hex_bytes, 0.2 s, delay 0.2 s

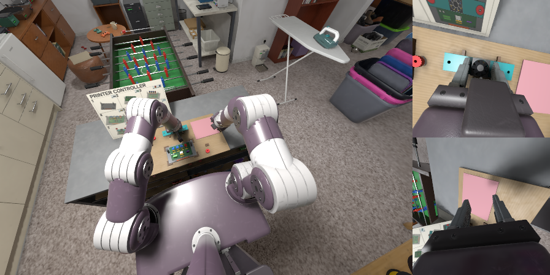R 60 672 488, -10 87 49, 61 44 -66, 50. L -211 760 516, -17 87 46, 94 1 34, 51. Base. Camera 809, 0 86 51, 100 0 0

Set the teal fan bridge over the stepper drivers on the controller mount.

80080080080080080076B7FD804802800800800E11800800800
